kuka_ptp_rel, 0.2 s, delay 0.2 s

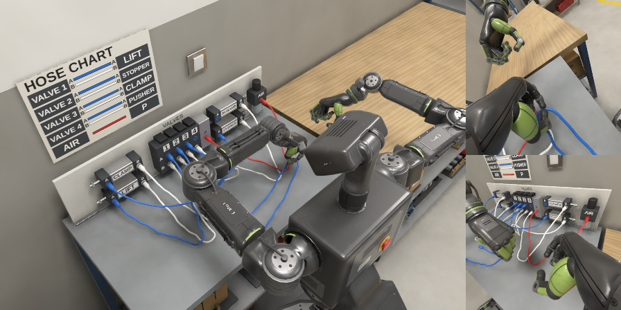R joints 84 100 -76 110 135 -60 2, 363 -339 182, -17 65 -74, 97 26 0, 15, tips 17 26 107, 17 68 108, 6 44 74, -10 41 66, -22 39 60. L joints 97 1 -90 92 98 -53 4, 348 -196 121, -6 0 -100, -4 100 1, 0, tips 18 -36 107, 19 -52 108, 7 -44 65, -11 -43 58, -22 -41 52. Torso joints 377. Base. Camera -284 616 1147, 55 -46 -70, -67 -74 -4

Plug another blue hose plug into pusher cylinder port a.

R: PTP_REL {A1 -0.12, A2 0.03, A3 -0.22, A4 0.07, A5 0.01, A6 0.26, A7 -0.23}
L: PTP_REL {A1 -5.11, A2 -1.61, A3 -0.30, A4 -2.13, A5 -4.80, A6 0.17, A7 -0.33}
SET_torso({t1 1.8})
